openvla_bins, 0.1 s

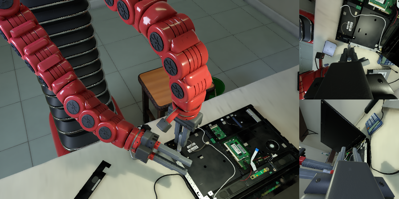R 96 183 705, 89 43 -17, -30 82 49, 24. L 89 118 744, 0 67 75, 77 48 -42, 10. Camera 763, -1 -66 -75

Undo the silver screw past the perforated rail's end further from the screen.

128 128 128 128 128 128 76 128 128 128 128 101 99 0
